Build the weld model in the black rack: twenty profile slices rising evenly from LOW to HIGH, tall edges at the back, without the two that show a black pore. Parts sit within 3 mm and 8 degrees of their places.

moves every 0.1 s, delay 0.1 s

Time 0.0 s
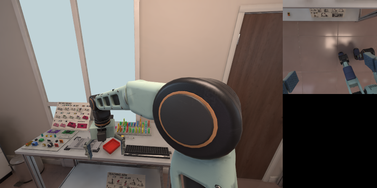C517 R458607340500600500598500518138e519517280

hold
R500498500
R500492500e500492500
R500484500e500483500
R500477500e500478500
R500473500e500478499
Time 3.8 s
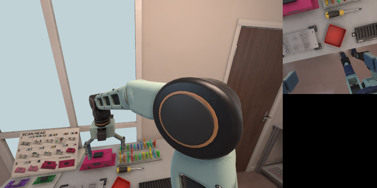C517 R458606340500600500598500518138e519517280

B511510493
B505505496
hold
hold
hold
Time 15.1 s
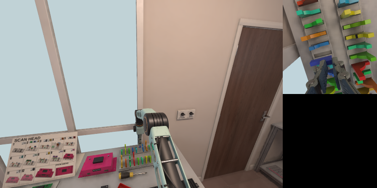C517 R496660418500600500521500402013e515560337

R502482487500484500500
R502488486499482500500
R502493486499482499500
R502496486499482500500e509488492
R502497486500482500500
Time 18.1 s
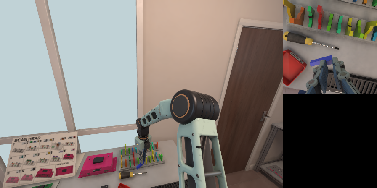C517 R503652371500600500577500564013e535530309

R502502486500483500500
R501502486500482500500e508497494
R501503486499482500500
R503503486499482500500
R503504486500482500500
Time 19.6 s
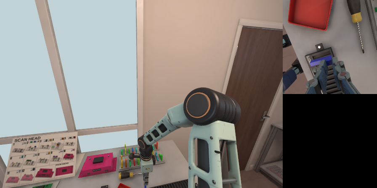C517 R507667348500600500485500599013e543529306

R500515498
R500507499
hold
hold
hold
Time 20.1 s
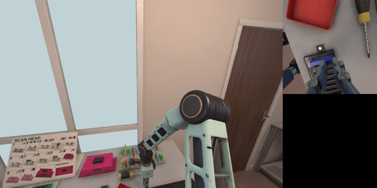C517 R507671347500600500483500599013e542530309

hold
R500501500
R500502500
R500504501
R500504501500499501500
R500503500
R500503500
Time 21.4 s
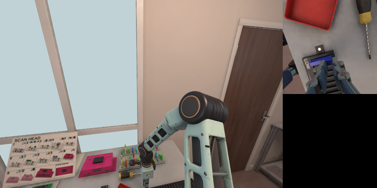C517 R507673348499600500483500598013e542532311

R500501499
R500502499
R501502500
hold
R500501501
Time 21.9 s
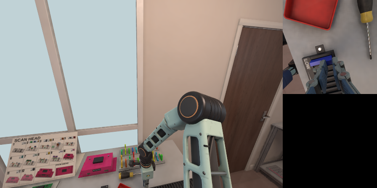C517 R507674348500600500483500598013e542532311

R500502500
hold
R501502500
R501502500
R501502500
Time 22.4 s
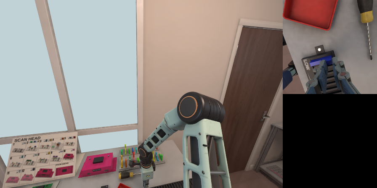C517 R507675348500600500483500599013e542532312

R500502500
R500502500
hold
R500501500
R501501500
R501502500
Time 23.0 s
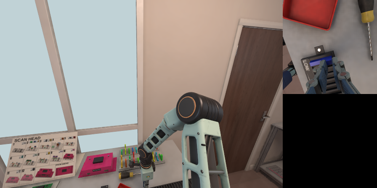C517 R507676348500600500483500599013e541533313

hold
R500500500
hold
hold
hold
hold
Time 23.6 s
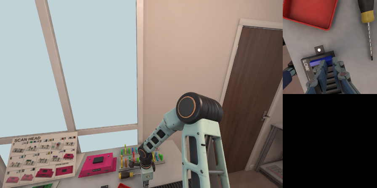C517 R507676348500600500483500598013e541533313

hold
R501500500500500500514
R501500500500500500513
hold
hold
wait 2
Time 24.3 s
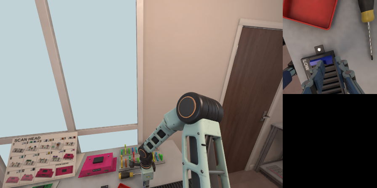C517 R507676348500600500483500599026e541533313

R500493501
R500485502
R499476504
R497469510
R492470522
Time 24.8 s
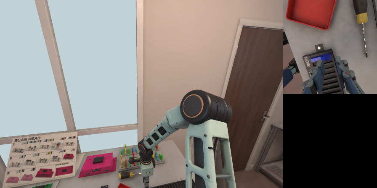C517 R507666350500600500483500598026e543529307

R486476532
R482486540
R481493543
R482497545
R483500545
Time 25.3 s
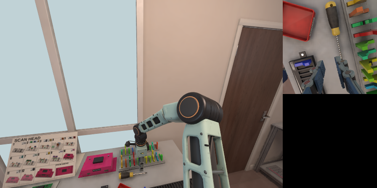C517 R498658371500600499483501598026e541536316

R483502545501499500500
R482502545
R483501543
R484500543
R484501543e487530524
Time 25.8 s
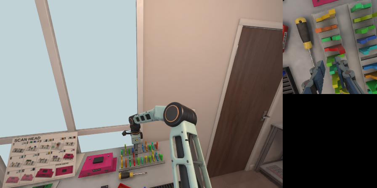C517 R489659395500600499482501598026e534551332

R484503543
R485510541
R486519536501499500500
R491528523
R497533510
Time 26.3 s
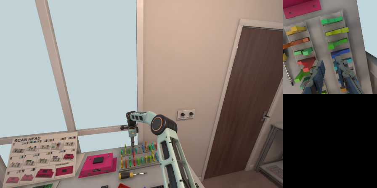C517 R482665414500600499481501598026e525568342

R501526502
R500517500
R500509499
hold
hold
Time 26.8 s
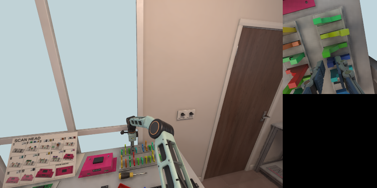C517 R482676415500600500481500598026e524575345

hold
R499500501501500501500
R498501501
hold
hold
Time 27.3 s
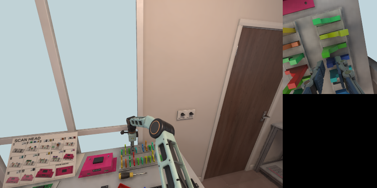C517 R481676415499600501481499598026e524574345

hold
R500500500500500500483
hold
hold
hold
hold
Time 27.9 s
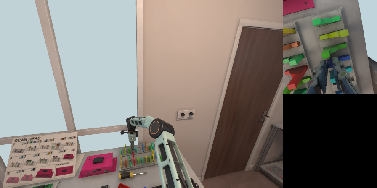C517 R481676415499600501481499598013e524575345

R500499500500500500494
hold
R500500500
hold
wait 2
R500495500
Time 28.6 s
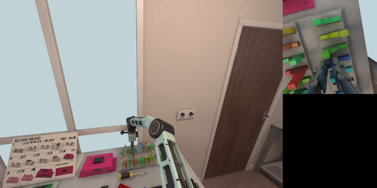C517 R481676415499600501481499598013e524575345

R500488500
R499480500
R499473500499501500500
R500468498499505500500
R502468496500510500500
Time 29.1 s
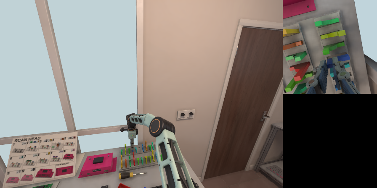C517 R481667415499600501482499598013e524571343

R504474493500515500500
R505481489499518500500
R506487487499519500500e507483490
R506490487500519500500
R506492486500519500500
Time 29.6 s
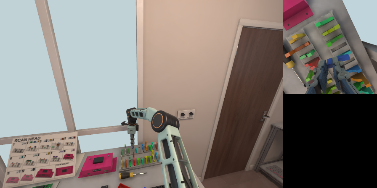C517 R483654410499600501513499599013e527557337

R507494486499518500500
R507497486499518500500
R507498486499518500500
R507498486500518500500
R507499485500519500500
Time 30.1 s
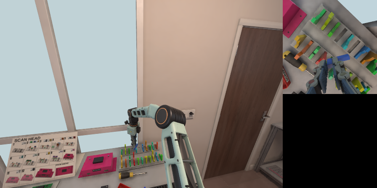C517 R487652402499600501547500588013e529549331

R507499485499519500500
R506499486499518500500
R507500485499518500500
R507501485500518499500
R507500485500519500500e502489489
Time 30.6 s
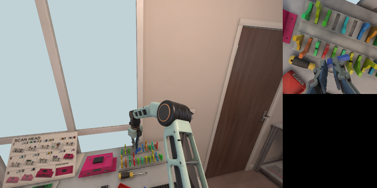C517 R490651394500600500575500566013e529542324

R507500486500519500500
R507500485499518500500
R505499485499518500500
R506500486500518500500
R506500486500519500500
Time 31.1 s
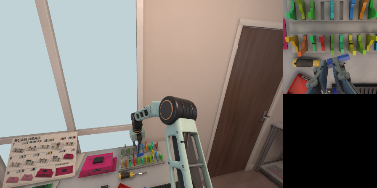C517 R494651385500600500593500536013e529536318

R506500486499519500500
R506500485499518500500
R507500485500518499500
R507500485500518500500
R507500486500518500500
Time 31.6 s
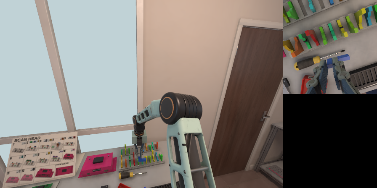C517 R497651377500600500600500501013e527530311

R506499487499518500500
R507500486499519500500
R506500486500519500500
R506500485500518500500
R506500484499518500500
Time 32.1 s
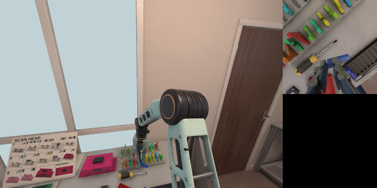C517 R500651370500600500594500466013e526526305

R507501485500519499500
R507501486500519499500
R506501486500518500500
R506503486499518500500
R507503485499519500500
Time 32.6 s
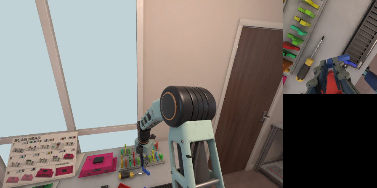C517 R504652362500600500576500435013e525523299

R506503484500519500500
R507504485500518500500
R506506485500518500500
R506508487500519500500
R506509486500519500500
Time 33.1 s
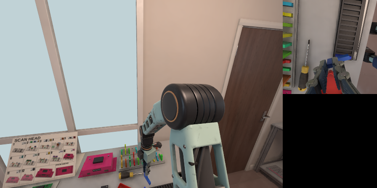C517 R507654355500600500551500414013e524522295

R506513487500518500500
R505518490500517500500e500503508
R504526494499514500500
R503529497500509500500
R501525499500504500500
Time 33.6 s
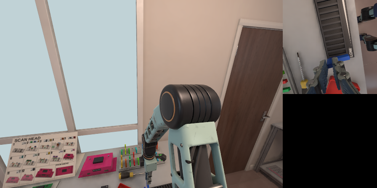C517 R510665349500600499519499402013e523524301

R499517500
R500510500
R500505500
R500503500
hold
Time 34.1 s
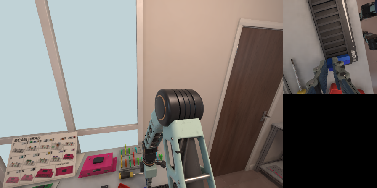C517 R510672349500600499517499402013e522527305

hold
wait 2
R500500499
hold
R500501499
R500502500500500499500
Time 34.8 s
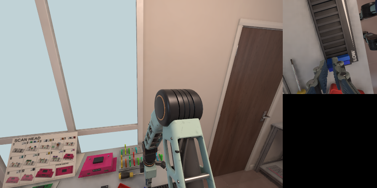C517 R510673348500600500517500402013e522527305

R500503500
hold
R500502500
R500503500
R500503500
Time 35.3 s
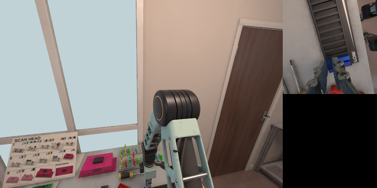C517 R510674349501600499517499402013e521528306

R500502500
R500502500
hold
R500501500
hold
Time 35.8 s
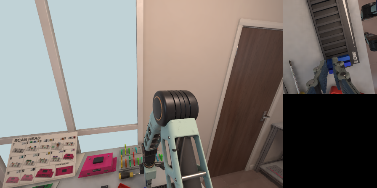C517 R510675348501600500517499402013e521528307

hold
R500500500500500500515
R500500500500500500514
hold
hold
hold
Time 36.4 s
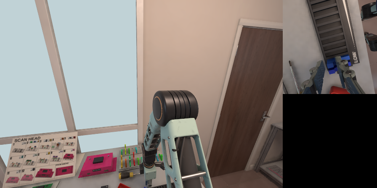C517 R510675348501600500517499402027e521528307

hold
R500495500
R500489500
R499482501
R499476505
R498475518
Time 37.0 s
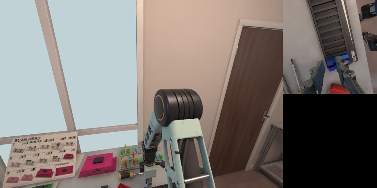C517 R510669349501600500517500402027e522525302

R497478531
R497487539
R496494544e503513522
R496499545
R498501545
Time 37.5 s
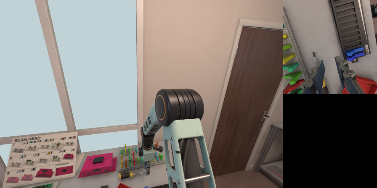C517 R508661365501600499517499402027e522527306

R497501545
R496500545
R496500544
R495500544
R496500546
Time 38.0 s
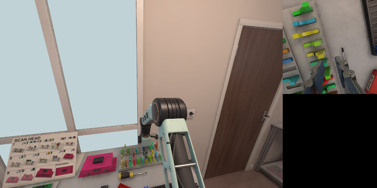C517 R507661392501600499517498402027e521542324

R497500547
R498502546
R498503545
R497507544
R497512542
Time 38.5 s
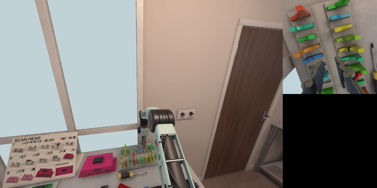C517 R505662415501600498517498402027e519557336

R498519534
R499524523
R499522512502500501500
R499516504
R499510500
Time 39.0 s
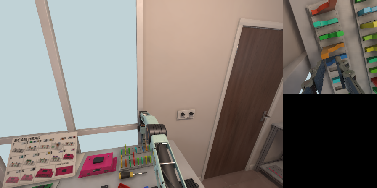C517 R504672430500600499517499402027e518581346

R499506500
R499503501
hold
R500501500
R500500500
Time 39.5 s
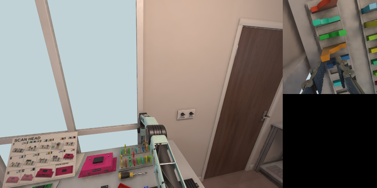C517 R504675430500600500517500402027e517581346

hold
hold
R500500500500500500482
hold
hold
hold
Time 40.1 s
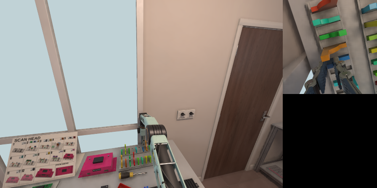C517 R504675430500600500517500402014e517581346

hold
hold
R500500500500500500495
hold
hold
R500495500
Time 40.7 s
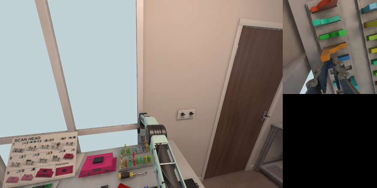C517 R504675430500600500517500402013e517581346

R500489500
R499481500
R500475499
R501469493
R502467485
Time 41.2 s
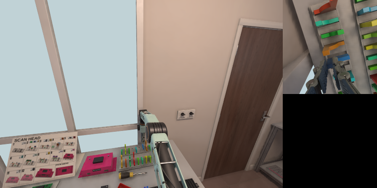C517 R504664429500600500518500402013e518574344

R504472475e508455481
R506480465
R506487458
R505492454
R506496454
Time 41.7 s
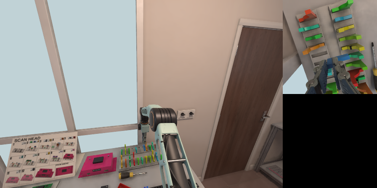C517 R506654413500600501517501402013e521553333

R507499455
R507500456
R506501456
R505500455
R504499454
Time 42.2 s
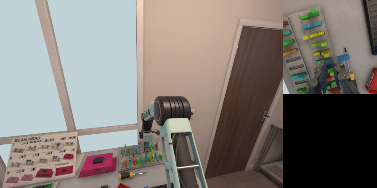C517 R510654385500600501517501402013e523533314

R505499453
R507501453
R507504455
R506508456
R506514459
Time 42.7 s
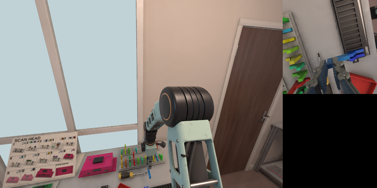C517 R513655360500600501517501402013e524523298

R505520465e504497494
R503526478
R502529490
R501525497
R500518499
